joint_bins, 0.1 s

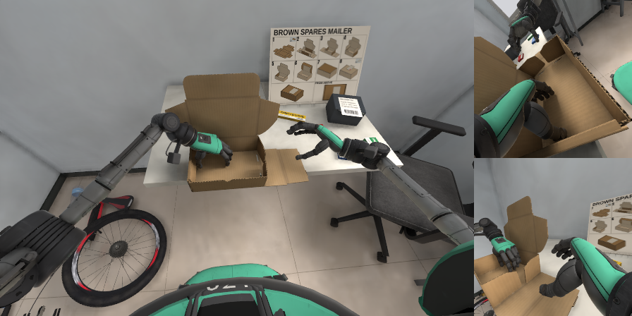R joints 10 48 -15 82 139 -51 -53, 493 -237 84, 7 86 -51, 86 21 47, 74, tips 15 3 124, 21 92 125, 4 91 125, -12 92 122, -27 85 110. L joints 40 24 -42 85 68 -73 -54, 483 38 17, 1 -1 -100, -7 100 -1, 79, tips 15 0 124, 21 -93 126, 4 -93 125, -12 -95 122, -28 -94 107. Torso joints 270. Base. Head -5 48. Camera 117 -7 535, 59 -6 -80, -9 -100 1

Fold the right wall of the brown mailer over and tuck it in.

132 130 128 122 123 105 102 137 128 131 128 128 125 128 128 125 128 128 125 128 128 128 128 128 128 128 128 128 128 128 207 128 128 128 128 128 128 128 128 128 128 128 128 128 128 128 128 128 128 128 128 128
